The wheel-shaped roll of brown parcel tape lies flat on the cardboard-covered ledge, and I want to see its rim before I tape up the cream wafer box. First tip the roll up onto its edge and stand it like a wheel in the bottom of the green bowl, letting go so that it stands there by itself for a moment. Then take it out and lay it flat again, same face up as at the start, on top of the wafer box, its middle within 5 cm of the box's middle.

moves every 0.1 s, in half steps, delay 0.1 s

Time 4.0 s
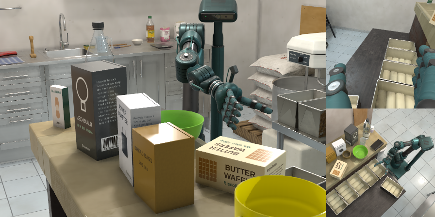C516 R564608609557529423421494439126t500424645i535574647m512574647r488574647l465574647

hold
Ri500503499l500503499
Ri500511495l500511495
Ri500517491l500517491
Ri500521487l500521487
Ri500517489l500517489
Ri500512492l500512492
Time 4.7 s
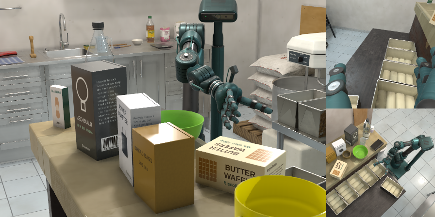C516 R564608609557529423421494439126t500424645i535595635m512574647r488574647l465595635

Ri500507494l500507494
Ri500504496l500504496
hold
R499498496498500504500t500504500m500496500r500496500
R499496490496498514500t500507500m500493500r500493500
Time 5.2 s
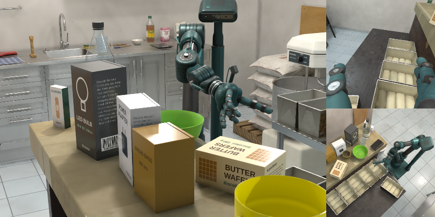C516 R564608609557529423421494439126t500424644i535602629m512574647r488574647l465602629

R497492481493496522500t500510500m500490500r500490500
R496486474489494530500t500511500m500490500r500490500
R493482467487494540500t500510499m500490499r500490499
R492478460485494547500t500508499m500489499r500489499
R490474454484492553500t500506500m500489500r500489500
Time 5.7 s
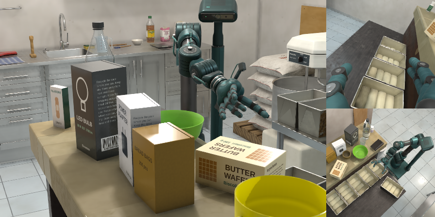C516 R562604601550538422432462437100t500438645i535603629m512557647r488557647l465603629

R487472448486492554500t500506499m500489500r500489500
R485470442487490556500t500507499m500489500r500489500
R482468439488488557500t500508499m500489500r500489500
R480468436491486557500t500509500m500488500r500488500
R476470434493484556500t500510500m500488500r500488500
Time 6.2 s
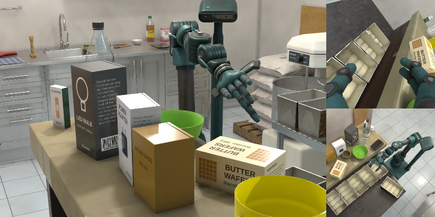C516 R558597587537551422465430438079t500445644i535603629m512542646r488542646l465603629

R473472431494482555500t500511500m500488500r500488500
R470470428494480555500t500511500m500488500r500488500
R465472425496476554500t500511500m500495500r500495500
R460474421497470552500t500510500m500495500r500495500
R454476421499468551500t500511500m500496500r500496500
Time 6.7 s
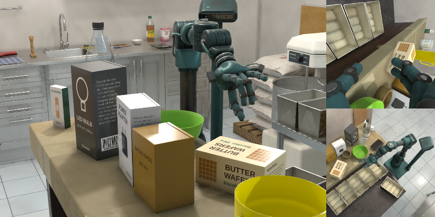C516 R550589567523563426517422440052t500458645i535603629m512528647r488528647l465603629

R450478422499466548500t500512500
R444482424498462547500t500512500m500498500r500498500
R438486430498460544500t500504499i500500501m500496499r500496499l500500501
R433492436497460542500t500511497i500498502m500490497r500490497l500498502
R429498445498458541500t500502500i500500501m500501500r500501500l500500501
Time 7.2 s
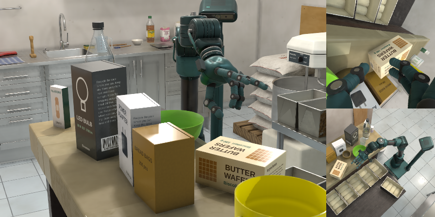C516 R532585546518572433572443459033t500470644i535603629m512521646r488521646l465603629

R427504454500456540500t500502500m500501501r500501501
R424512462501456538500t500501501m500505502r500505502
R427518476503458537500
R429524484503462534500m500502500r500502500
R438526495505468527500
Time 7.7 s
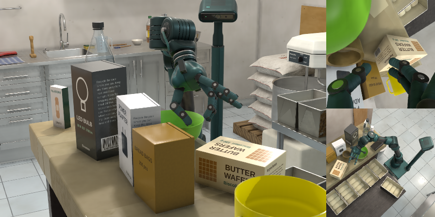C516 R514587538517578440595472490032t500473644i535603629m512523647r488523647l465603629

R448526500507474523500
R460522502506480519500
R474516504505486512500
R484510503502492506500
hold
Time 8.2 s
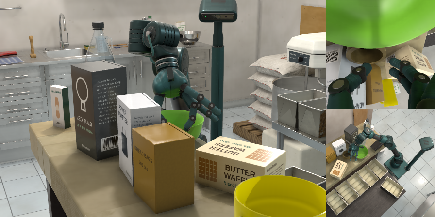C516 R502593538514583447599489510032t500474644i535603629m512524646r488524647l465603629

hold
R500502500
hold
hold
R502500499
R509508495t500501500m500499500r500499500
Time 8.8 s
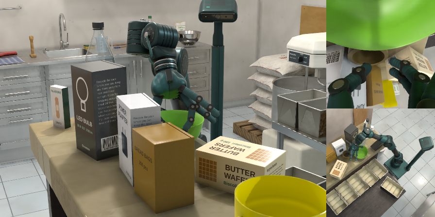C516 R502593538514583447599489510032t500474644i535603629m512524646r488524647l465603629

R518520490497502500500t500505499i500498502m500496499r500496499l500498502
R522530486494504500500t500501500i500500499m500499500r500499500l500500499
R518536484494504502500t500503500i500499500m500498500r500498500l500499500
R513536484t500507498i500498502m500495499r500495499l500498502
R510530487498502501500t500501500i500502498m500499500r500499500l500502498
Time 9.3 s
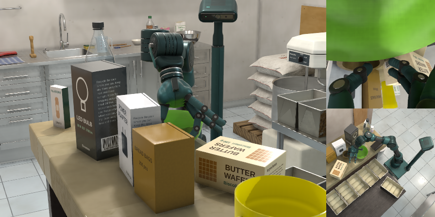C516 R507599535514582444599489508029t500475644i535600631m512522646r488522646l465600631

R505522488t500499500m500501500r500501500
R504518492
R502510496t500498501i500504496l500504496
hold
Ri500503498
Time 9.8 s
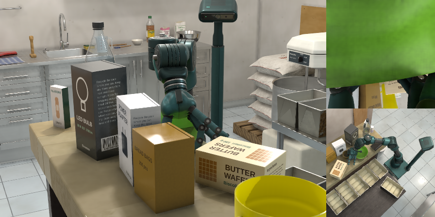C516 R508605532513582444599490508027t500476644i535599632m512522646r488522646l465599632

hold
Rt500502500i500503497m500499500r500499500l500503497
Rt500505500m500496501r500496501
Rt500505500
Rt500505500m500496500r500496500
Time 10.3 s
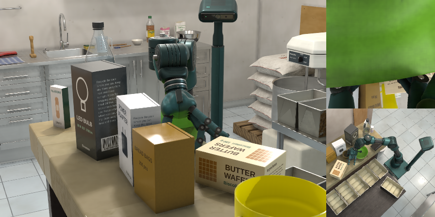C516 R508605532513582444599490508026t500477644i535602629m512521646r488521646l465599632

Rt500505500m500494500r500494500
Rt500505500m500494500r500494500
Rt500505500m500495500r500495500
Rt500505500m500494500r500494500
Rt500500499m500494500r500494500
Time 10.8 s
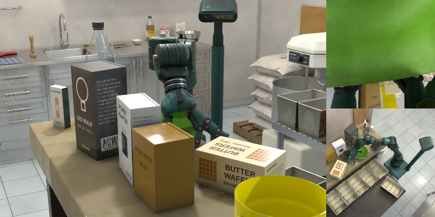C516 R508605532513582444599490508011t500484644i535603629m512513647r488513647l465599633

Rt500499500m500494500r500494500
Rm500494500r500499500
Rt500506498i500499501m500496498r500495498l500503497
Rt500515494i500495504m500491495r500490495l500501500
Rt500521490i500494505m500487492r500485492l500497502
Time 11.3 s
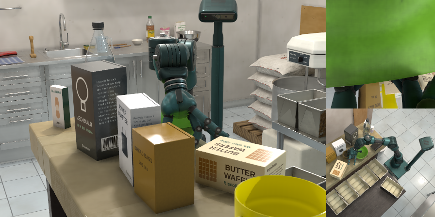C516 R508605532513582444599490508006t500483644i535603629m512507647r488509647l465599633

Ri500494505l500495504
Rt500519491i500494505r500485493l500494505
Ri500494505m500487494l500493505
Rt500518492i500493505
Ri500493504
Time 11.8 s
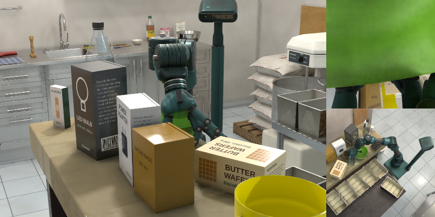C516 R508605532513582444599490508003t500486643i535594636m512506646r488508646l465593637

R500498500i500493504l500495503
R500484500i500493504l500495503
R503470500499500498500i500493504l500495503
R514456498495506494500i500493504l500496502
R527448495490514488500
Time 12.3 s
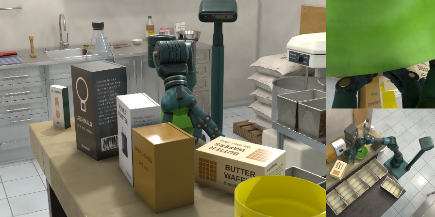C516 R509601532513581443599489507003t500486644i535583643m512507646r488508646l465585642

R537438495485524479500t500521490i500497501m500485493r500484493l500497501
R541434496481534471500t500523488m500483491r500482491l500497501
R538438502481538469500t500525486i500498500m500481490r500480490l500497501
R529444507482540466500l500496502
R516450510482542466500
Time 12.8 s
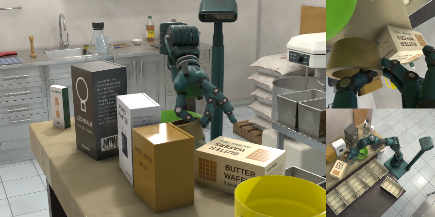C516 R518586531513570430594468486002t500487643i535578645m512507646r488508646l465580644

R508454512484544466500
R501460517486544465500
R496468519486544465500
R489472525486542465500
R487476524486542465500
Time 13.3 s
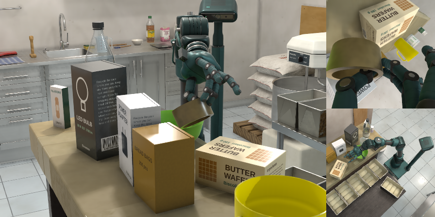C516 R519573535501555416562434458002t500487643i535577645m512507646r488508646l465578645

R482480526487542466500
R481486530489544465500
R477490532487544463500
R477492532486542465500
R477496535486542465500
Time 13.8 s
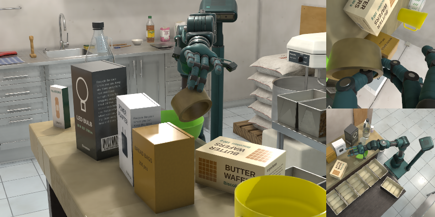C516 R514569542486547413521416451002t500487643i535577645m512507646r488508646l465578645

R476500536486542465500
R474502538484544466500
R475504539483544467500
R477508538483542467500
R478510539482542466500
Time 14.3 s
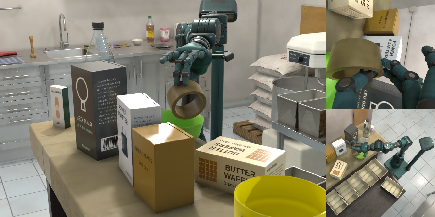C516 R506569553464542417470410468002t500487643i535577645m512507646r488508646l465578645

R478512539480544467500
R480514541480544470500
R481516540477544473500
R482518541475544474500
R484518537478542477500
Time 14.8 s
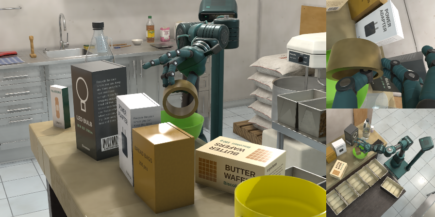C516 R500573565444538427439421505002t500487643i535577645m512507646r488508646l465578645

R487516534479538481500
R491514526483532486500
R494510521485526489500
R496508514489518493500
R496506511492512496500
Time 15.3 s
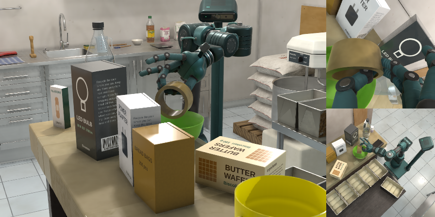C516 R497576573430536438434434536002t500487643i535577645m512507646r488508646l465578645

hold
hold
R500500500
hold
R500502500
R500516500499502496500
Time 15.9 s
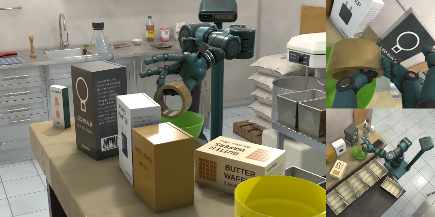C516 R496577574428535441435436541002t500487643i535577645m512507646r488508646l465578645

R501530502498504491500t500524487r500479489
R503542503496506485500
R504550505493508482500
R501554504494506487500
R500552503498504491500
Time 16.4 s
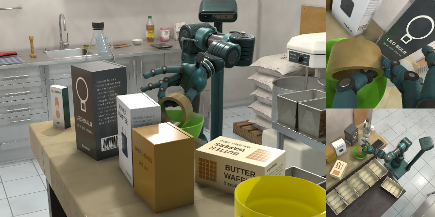C516 R497589575429541443431446548002t500487643i535577645m512507646r488508646l465578645

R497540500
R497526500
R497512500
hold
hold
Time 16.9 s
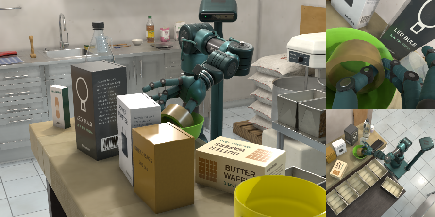C516 R496595575429542443430447548000t500488643i535577645m512507646r488506646l465578645

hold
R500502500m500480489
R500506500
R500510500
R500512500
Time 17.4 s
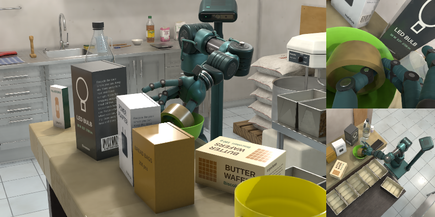C516 R496596575429542443430447548000t500488643i535577645m512507646r488506646l465578645

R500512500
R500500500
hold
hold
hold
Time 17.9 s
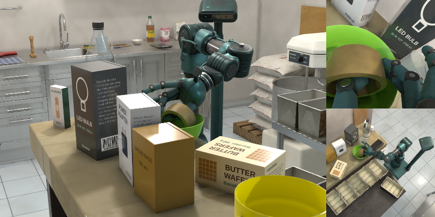C516 R496597575429542443430447548000t500489642i535577645m512508646r488507646l465578645

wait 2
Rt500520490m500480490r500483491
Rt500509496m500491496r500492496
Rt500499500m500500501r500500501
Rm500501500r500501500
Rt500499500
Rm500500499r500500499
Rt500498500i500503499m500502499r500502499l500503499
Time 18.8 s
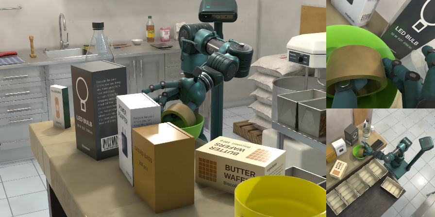C516 R496597575429542443430447548005t500487643i535577645m512510647r488509647l465578645

Rt500493500i500507497m500508499r500507499l500507496
Rt500486501i500515492m500513500r500514500l500514492
Rt500482501i500516490m500513500r500515500l500514492
Rt500488501i500516490m500508501r500509501l500515490
Rt500494501i500511492l500512491
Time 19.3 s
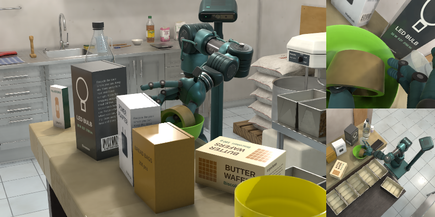C516 R496597575429542443430447548029t500475644i535592637m512522646r488522646l465592638

Rt500500501i500507494
Rt500502500i500504497l500505495
Rt500502500
hold
hold
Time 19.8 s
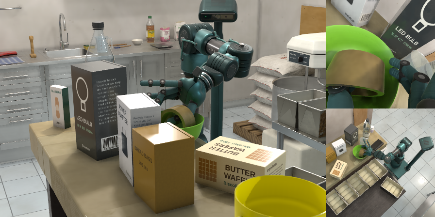C516 R496597575429542443430447548033t500473644i535603629m512524647r488524647l465601630

R501494507
R504488515499500498500
R512486521498502494500
R521490522499504490500l500500501
R525490523503506485500
R528488526503508479500l500501500
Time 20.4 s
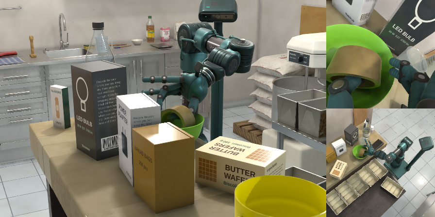C516 R499594580430546445428451550032t500473644i535602629m512524647r488524647l465603629

R530486532502510475500
R528484534501512473500
R523482530501510473500
R514482525502508477500
R501482520500506484500
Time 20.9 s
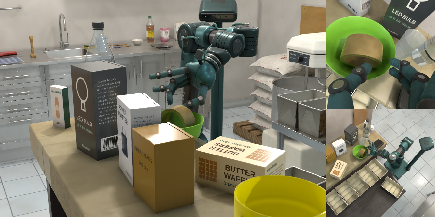C516 R506590588438562451423468556032t500473644i535602629m512524647r488524647l465602630

R493486514501504492500l500501499
R494492508
hold
hold
hold
R500498497503494500500
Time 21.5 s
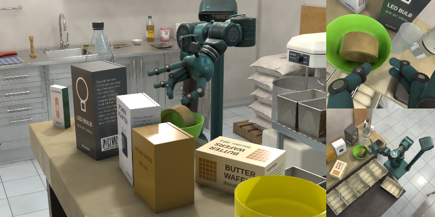C516 R506588591441565453423472557032t500473644i535602629m512524647r488524647l465602630

R503496495508486504500
R505494493511476507500
R506494492513470510500
R508492491518464511500
R510494487519458513500
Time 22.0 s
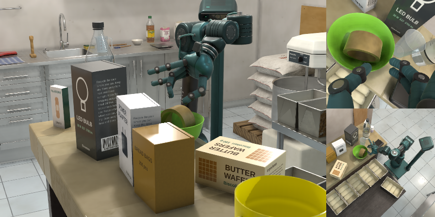C516 R507586589447567448416463539032t500473644i535602629m512524647r488524647l465602630

R510492487520454514500
R510494487521452516500
R510496487523450517500
R509496489521450519500
R511496488518450519500
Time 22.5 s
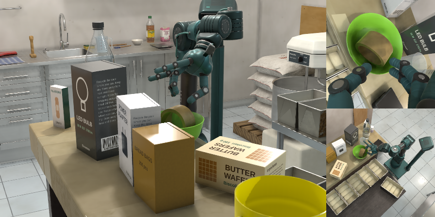C516 R510585585459571442415448496032t500473644i535602629m512524647r488524647l465602630

R511496488518450519500
R509498489520450520500
R508498488517452520500
R507498489517452520500
R508498491515450521500
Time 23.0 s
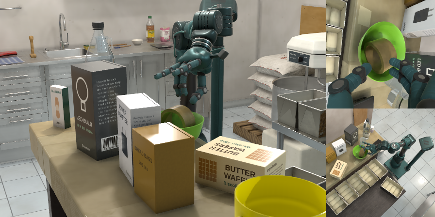C516 R513585582475576440442438446032t500473644i535602629m512524647r488524647l465602630

R506500492514450520500
R505500493512448521500
R505500493511448522500
R505500496511450522500
R503502497509450523500
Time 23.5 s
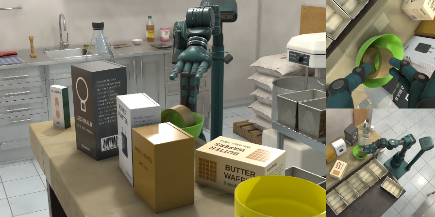C516 R515585580486579441484439423032t500473644i535602629m512524647r488524647l465602630

R502504499507450523500
R503504500504454520500
R503504503503460519500
R503504503502466514500
R503504503502472512500
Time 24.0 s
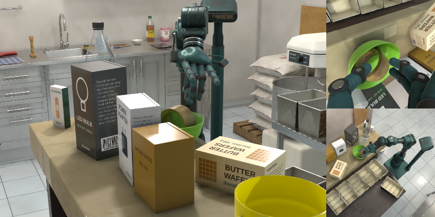C516 R516586580495581441531445422032t500473644i535602629m512524647r488524647l465602630

R501504504501480507500
R501502504500488506500
R501500502500494503500
R500500500
hold
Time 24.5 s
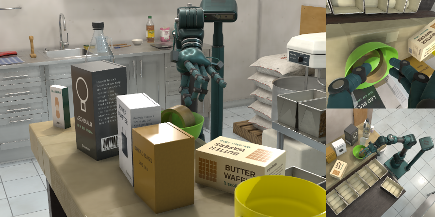C516 R516586581499581441548449429032t500473644i535602629m512524647r488524647l465602630

hold
R498510491t500502500m500498500r500498500l500501499
R494522481500498500500
R491530471t500507498i500498501m500494498r500494498l500499501
R490528469t500502500i500500499m500499500r500499500l500502498
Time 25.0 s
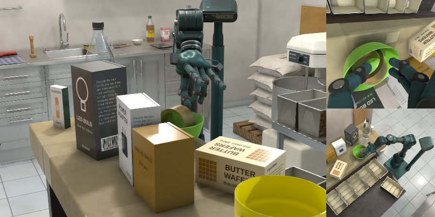C516 R515589578500581441548449429030t500475644i535602630m512522647r488522647l465601631

R494524471t500504499i500499500m500497499r500497499l500501499
R496518477t500499501i500502498m500502501r500501501l500502498
R496514480i500501500l500503498
R497510484
Ri500501500r500501500l500502498
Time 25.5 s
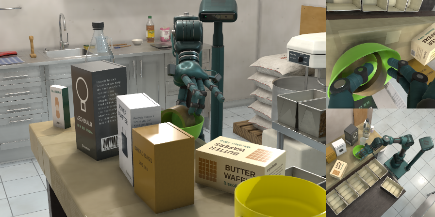C516 R514594572500581441548449429026t500477644i535602629m512521646r488521647l465601631

R500502497
hold
hold
Rt500502500i500501499m500498500r500498500
Rt500505500i500501499m500495500r500495500
hold
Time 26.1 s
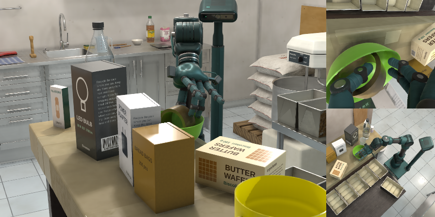C516 R514595570500581441548449429026t500476645i535602630m512521647r488521647l465603629

Rt500505500m500495500r500495500
Rt500505500m500495500r500495500
Rt500505500m500495500r500495500
Rt500505500m500495500r500495500
Rt500505500m500495500r500495500
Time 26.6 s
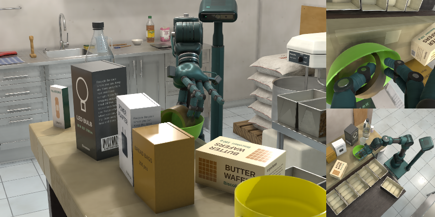C516 R514595570500581441548449429011t500483645i535601631m512513647r488513647l465603629

Rt500505500m500495500r500495500
Rt500500499m500494500r500499500
Rt500499499m500494499r500500499
Rt500507497i500501499m500496498r500493497l500499501
Rt500518493i500498501m500490495r500485494l500494505
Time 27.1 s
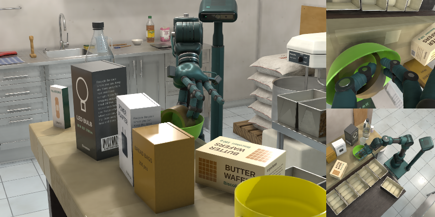C516 R514595570500581441548449429007t500484644i535601631m512506647r488512647l465603629

Rt500527486i500495504m500484490r500479490
Rt500528485i500493505m500482490r500478489l500494505
Ri500495504l500494505
Rt500525486i500497502m500480489l500494505
R500496500i500499501l500493505
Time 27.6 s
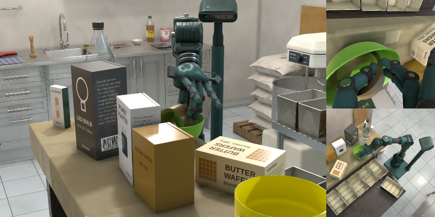C516 R514595570500581441548449429003t500488644i535591639m512507646r488510646l465595635

R498484501i500499501l500493505
R499470498i500498501l500496503
R499454493498508494500l500496502
R498444486492516488500l500499501
R499440477489526481500
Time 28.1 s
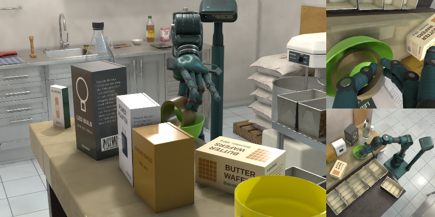C516 R513588569500580440544446428003t500487644i535585642m512507646r488510646l465587641

R500440466488536473500l500498501
R503448458486540468500i500505497l500499500
R507454455483542465500
R508462454485540463500l500498501
R508468451486538462500l500496502
